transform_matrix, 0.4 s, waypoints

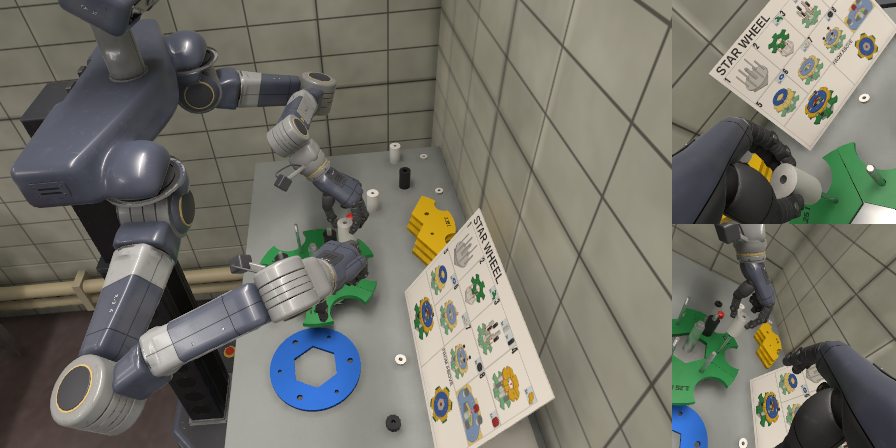R 370 -297 315, 10 19 -98, 46 86 21, 96, tips 15 -12 123, 24 106 124, 6 106 126, -10 40 66, -21 39 60. L 393 -43 212, 1 -1 -100, -92 39 -1, 25, tips 15 -25 124, 24 -65 125, 6 -65 126, -10 -43 56, -22 -41 51. Base. Camera 390 -835 974, -2 72 -69, 100 -5 -7
right matrix: -0.885 0.456 0.098 0.370 0.466 0.864 0.191 -0.297 0.002 0.214 -0.977 0.315; gripper: 0.096; thumb: 0.015 -0.012 0.123; index: 0.024 0.106 0.124; middle: 0.006 0.106 0.126; ring: -0.010 0.040 0.066; little: -0.021 0.039 0.060
left matrix: -0.392 -0.920 0.010 0.393 -0.920 0.392 -0.014 -0.043 0.009 -0.015 -1.000 0.212; gripper: 0.025; thumb: 0.015 -0.025 0.124; index: 0.024 -0.065 0.125; middle: 0.006 -0.065 0.126; ring: -0.010 -0.043 0.056; little: -0.022 -0.041 0.051
base: 0.000 0.000 0.000

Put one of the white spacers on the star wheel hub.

right matrix: -0.885 0.456 0.098 0.370 0.466 0.864 0.190 -0.298 0.002 0.214 -0.977 0.315; middle: 0.006 0.105 0.126; ring: -0.010 0.040 0.065
left matrix: -0.392 -0.920 0.010 0.393 -0.920 0.392 -0.013 -0.044 0.008 -0.014 -1.000 0.207; gripper: 0.010; thumb: 0.016 -0.048 0.117; index: 0.022 -0.055 0.122; middle: 0.006 -0.052 0.121; little: -0.021 -0.041 0.051
